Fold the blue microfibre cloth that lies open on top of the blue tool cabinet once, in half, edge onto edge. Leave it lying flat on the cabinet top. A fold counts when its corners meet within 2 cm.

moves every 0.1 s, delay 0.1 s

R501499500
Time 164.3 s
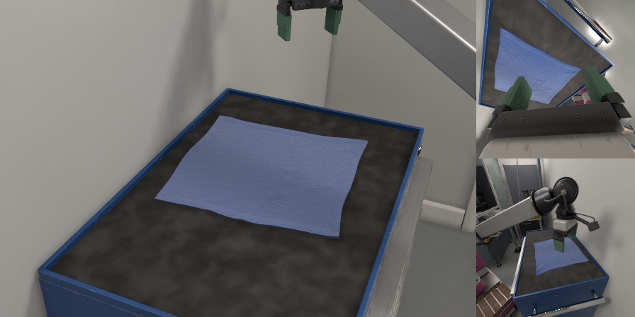C532 R532601527500600500593500537094e548561510

R504504498500497501500
R509512494501494502490
R515520490503490502500
R519526486503487502485
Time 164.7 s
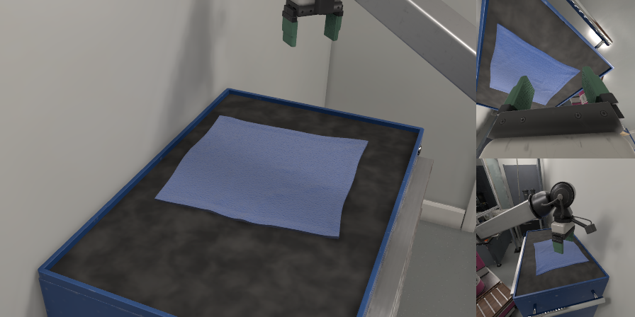C532 R534605525498600501591501542084e550563508

R523529484502484502500
R525529482500483501486
R525528481499483500500
R524527481499483499488
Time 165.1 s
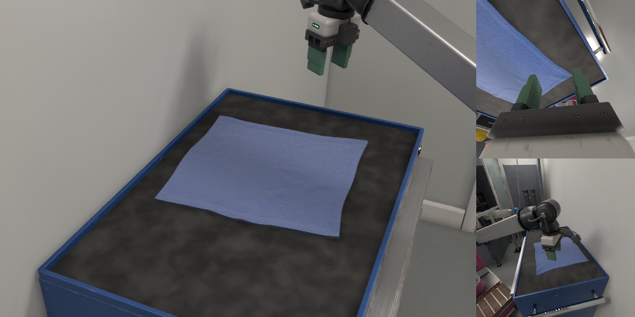C532 R544619517495600502577502564055e562578498

R524525482499483499500
R524524482499483499497
R522523483499484499500
R520521485499484499500
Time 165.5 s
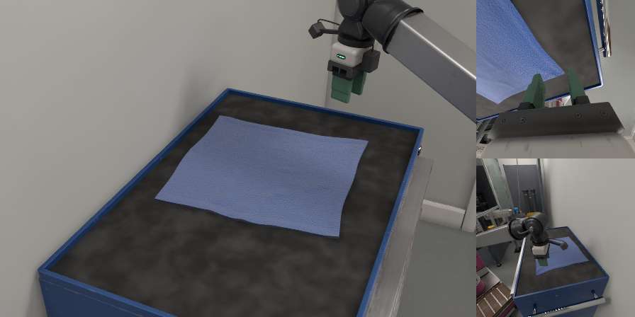C532 R554629509497600500559502581040e571588491

R517519488499484500500
R515517490499484500500
R511514492499486500500
R507510495499489499500
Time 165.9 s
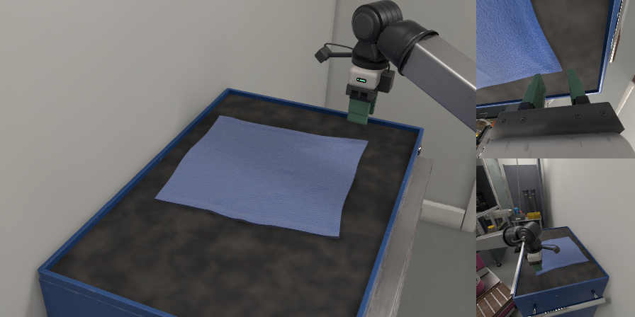C532 R560637505497600498539503592040e577595487

R504505498499493500500
hold
R501499500
hold
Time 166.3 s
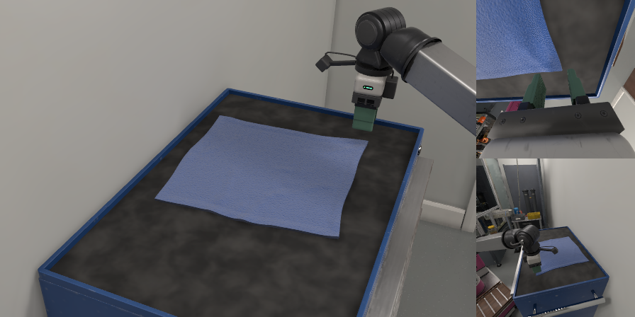C532 R561639504497600497533503594040e578596487

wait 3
R501498501
hold
hold
R501501501
R501508503500500499500
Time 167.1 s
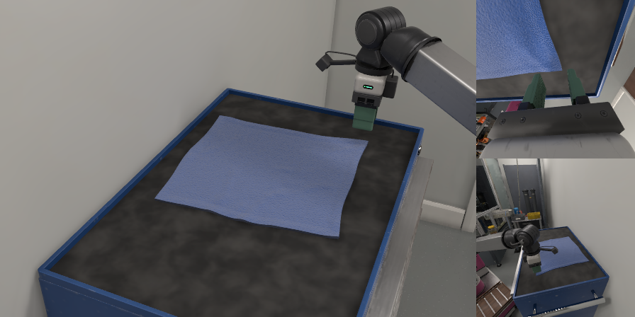C532 R561638504497600497533503594040e578596487

R502515505499499499500
R502519504
R501519503
R500517501
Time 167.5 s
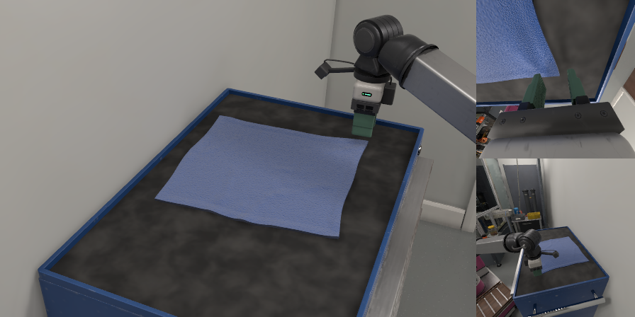C532 R561645506498600497533504594040e578603489

R501512501
R501505500
hold
R500499500
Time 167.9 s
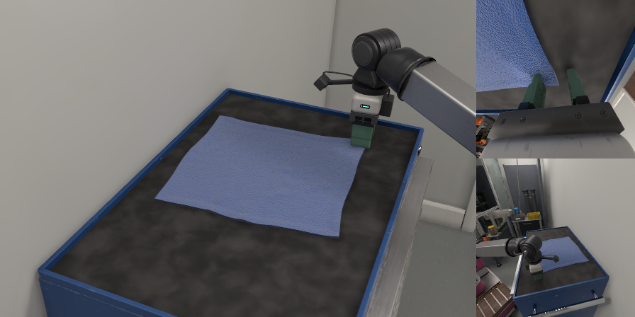C532 R561650506498600496533504594040e578606489

hold
hold
R501501500
R501503500
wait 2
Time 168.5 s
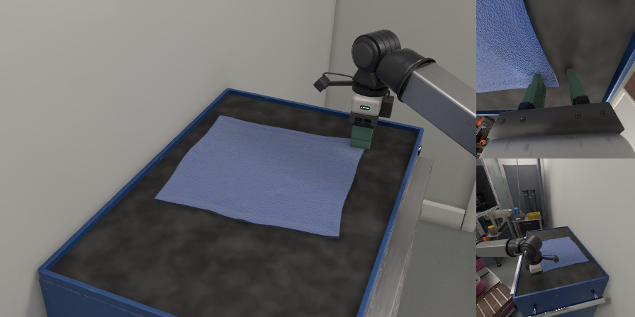C532 R561650506498600496533504594040e578607489

R499501498500500499491
R499502496500500499482
R498502494
R499502495500500500490
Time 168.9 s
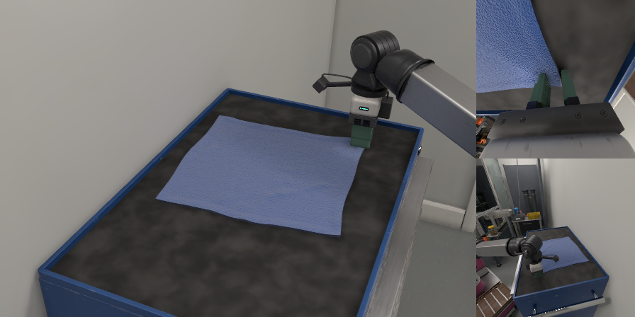C532 R561650504498600496533504594022e577607488

R499502495
R500502497500500500494
R500502497500500500494
hold
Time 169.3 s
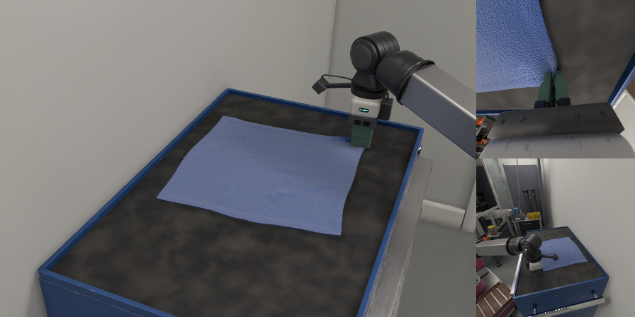C532 R560650503498600496533504594006e577607486

R500502499
R500500499
R500492498500500500490
R500486498
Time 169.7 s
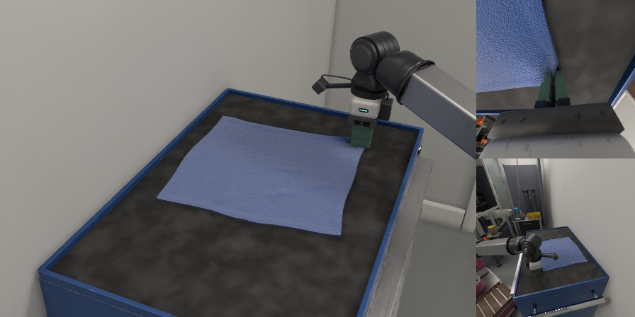C532 R560649502498600496533504594003e577606485

R500488500
hold
hold
hold
R500489497
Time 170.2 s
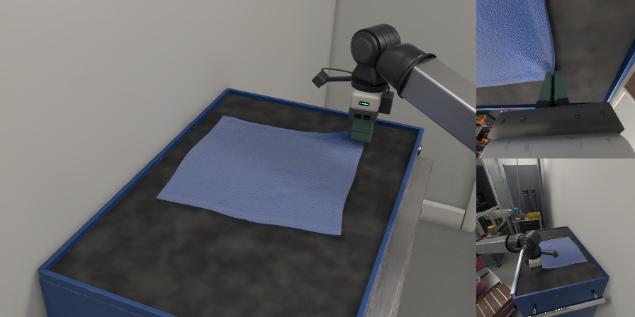C532 R560646502498600496533504594003e577603485

R499477492501500500500
R496467485502500501500
R493463478503500502500
R490463470504499503500
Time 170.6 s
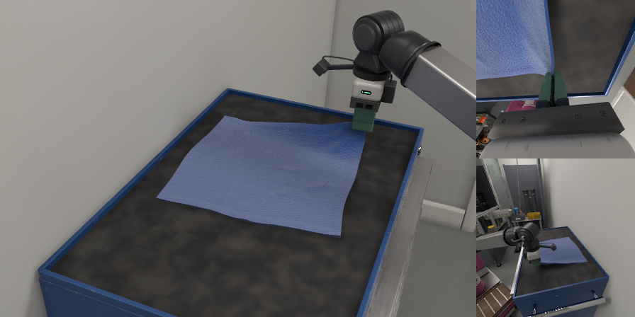C532 R558634496497600499533502594003e576593479

R488466464504499503500
R487472460503500503500
R485477456502500502500
R485484454501499502500
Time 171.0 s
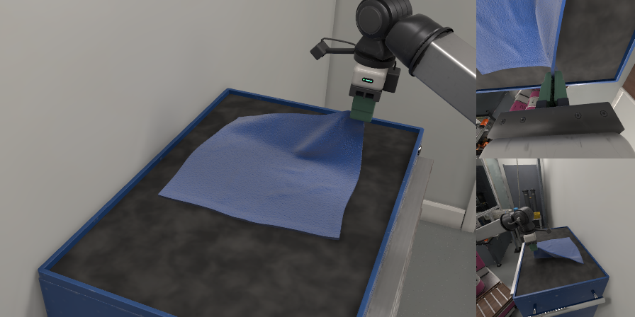C532 R552622479493600504532498595003e572582461

R484490452501499501500
R484497452
R484503452
R484511453
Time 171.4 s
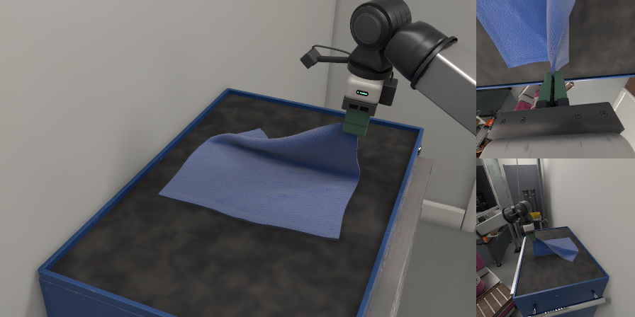C532 R545621459493600505532498595003e567581442

R485517454499499499500
R487525459499499498500
R488531464498499497500
R491536472497500497500
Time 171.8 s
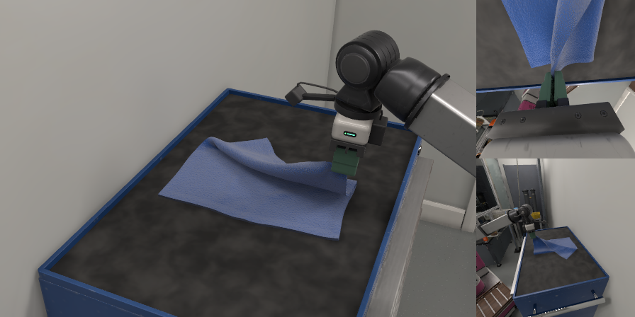C532 R539631441495600504531498595003e561591426

R494537481497500497500
R497531489498500497500
R499523495
R500512499499500499500
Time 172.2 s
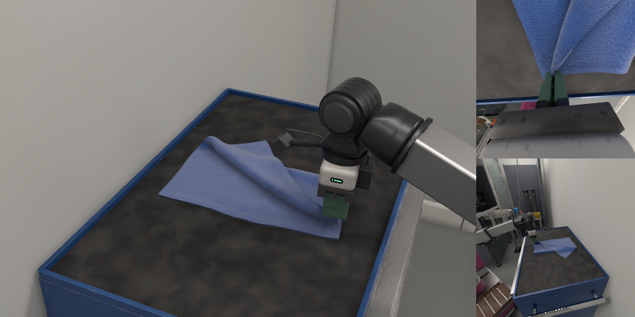C532 R537645435499600501531499595003e557603422

R501504501
hold
hold
hold
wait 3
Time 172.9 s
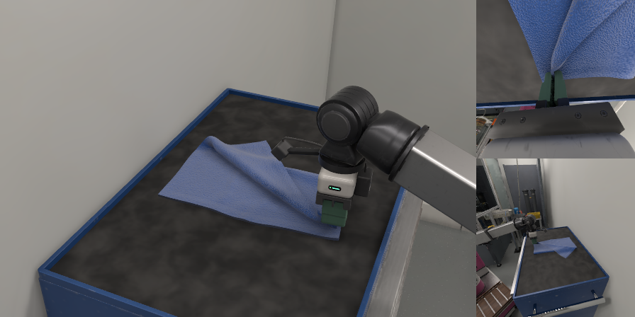C532 R537646436500600500531500595003e557604422

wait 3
R501502498500504500500
R501504495500507500525
R501502495500506500500
R501498498500502500533
R500492499
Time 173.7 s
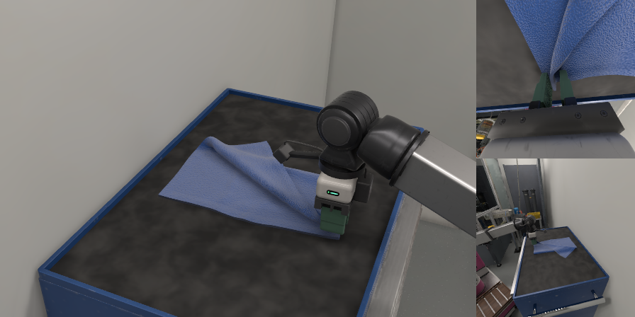C532 R537647434500600500537500593028e557605421

R499487498500501500500
R497482499500505501500
R495480503501510502500
R491478514501514503500
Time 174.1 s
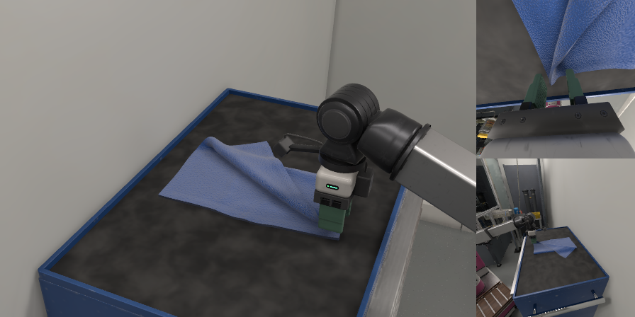C532 R536642433499600500542500591036e556599420

R487479526500517503503
R485484538499517501500
R484489546499517500500
R483493551499515500500
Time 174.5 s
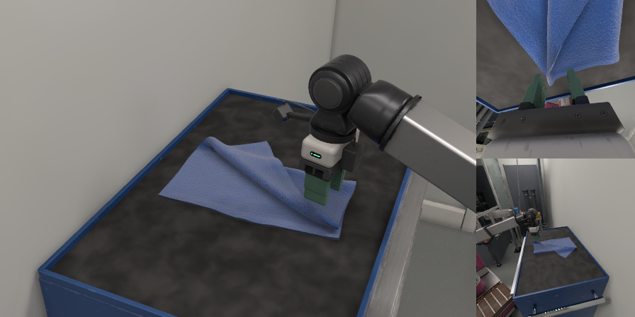C532 R530635445497600501562501579039e551593434

R483495552499514500500
R484498552498514499500
R484500552499514499500
R485502552499513500500
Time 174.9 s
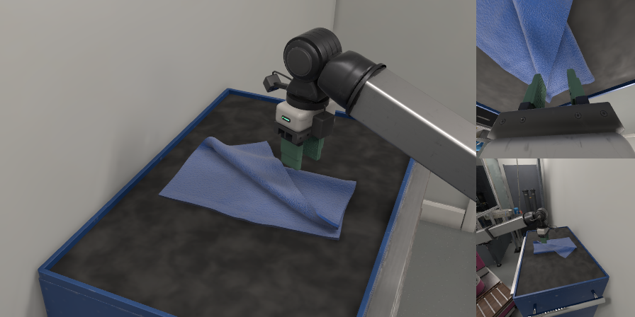C532 R524633464498600499575502566039e544592450

R485504551500513501500
R485507552500514501500
R485509551500515500500
R487509545500516500500
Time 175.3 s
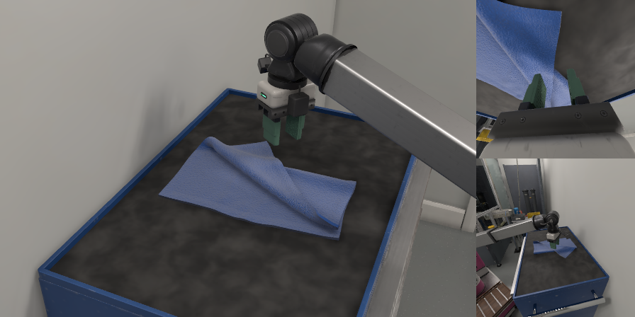C532 R516636488497600499588503547039e536594476

R490510537500516501500
R494509524500514501500
R497507513500510501500
R499503505500505500500
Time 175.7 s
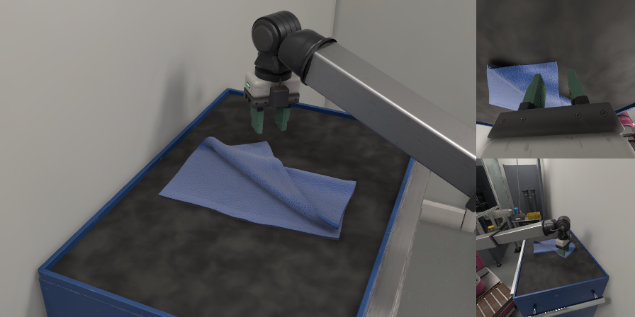C532 R512641502496600499596504527039e533598486

R500500502500502500500
hold
hold
hold
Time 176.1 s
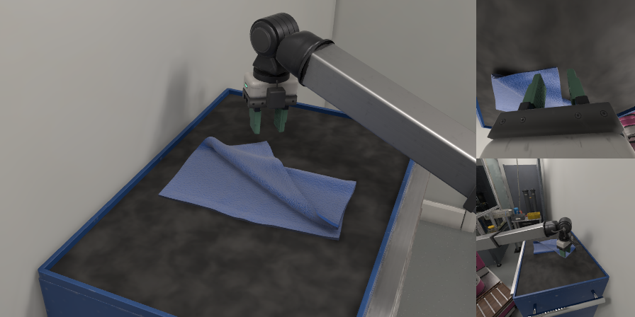C532 R512641502496600499597504524039e532598487

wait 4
R501506497
R501513494
R501517495
R501516498
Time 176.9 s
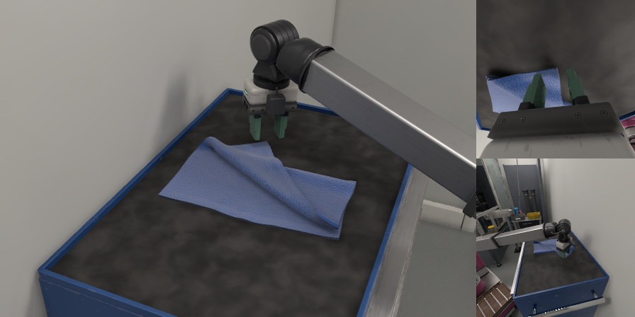C532 R512646501496600499597504524039e533602485

R501513499
R500510499500499500492
R498505499
R496501499500500500483
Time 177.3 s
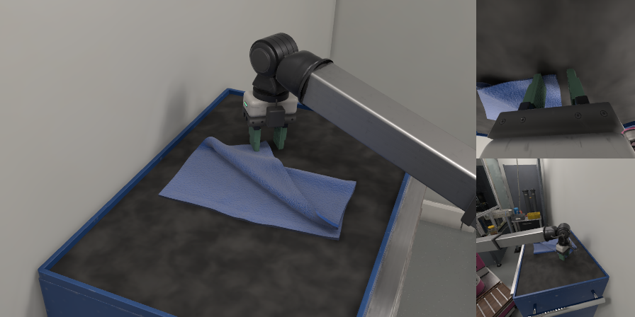C532 R512650500496600499597504525039e533606485

R494501499
R494501499500500500474
R495501499
R498501500500500500492
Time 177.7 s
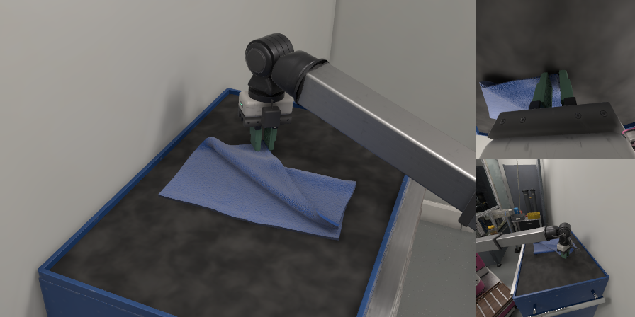C532 R510650500496600499597504525012e530606484

R498501500500500500494
R499501500
R499500500
R499499500
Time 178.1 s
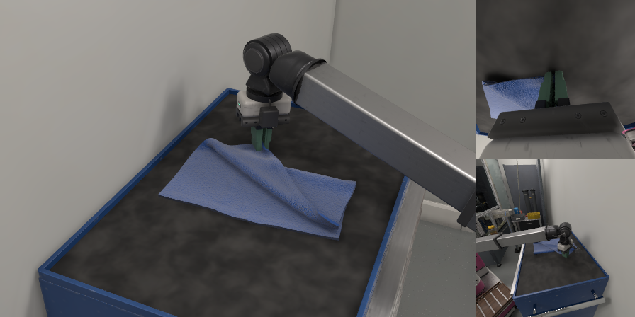C532 R509650499496600499597504525004e530606484

R500493500
R500488499
R501490500
R501495500
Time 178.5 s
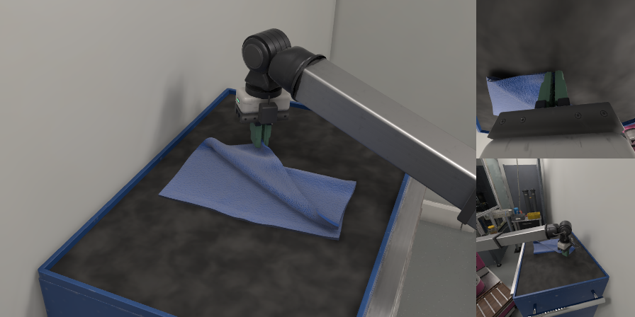C532 R508647499496600499597504525004e529603484

hold
hold
R498488498500497500500
R494477494501494500500
